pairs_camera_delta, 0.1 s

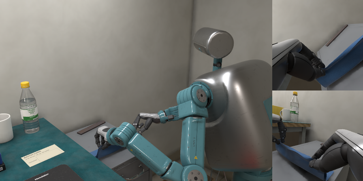R -5 199 1182, -60 78 -19, -79 -54 29, 0, tips 15 36 125, 16 53 126, 6 44 68. L -144 238 1067, -27 76 60, 59 62 -52, 0, tips 14 -39 124, 21 -53 126, 4 -55 125. Camera 631, -1 -95 -32

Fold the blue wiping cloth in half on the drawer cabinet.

R: position x=+0 y=+0 z=+0 grip=+13 thumb thumb_x=+0 thumb_y=-7 thumb_z=+0 index index_x=-2 index_y=+17 index_z=+0 middle middle_x=+0 middle_y=+0 middle_z=+6 | L: position x=+0 y=+0 z=+0 grip=+23 thumb thumb_x=+1 thumb_y=+12 thumb_z=+0 index index_x=+0 index_y=-14 index_z=-1 middle middle_x=+0 middle_y=-11 middle_z=+1
